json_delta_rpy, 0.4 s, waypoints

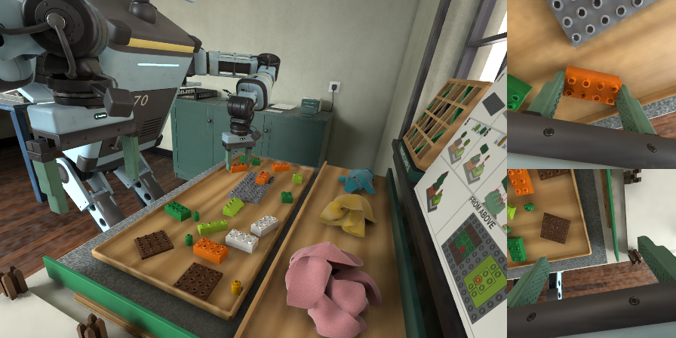R 395 -409 189, 0 0 -100, 1 -100 0, 110. L 376 130 26, 0 0 -100, -63 -78 0, 63. Base. Camera 721 -639 373, -32 86 -39, 93 37 7

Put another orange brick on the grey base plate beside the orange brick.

{"right": {"position": {"x": -0.5, "y": -0.2, "z": 0.0}, "rotation": {"roll": 0.5, "pitch": 0.2, "yaw": -0.8}}, "left": {"position": {"x": 1.1, "y": -1.1, "z": 21.5}, "rotation": {"roll": 0.5, "pitch": -0.1, "yaw": 0.5}, "grip": 0.48}, "base": {"forward": -0.1, "left": 0.0, "turn_left": 0.0}}
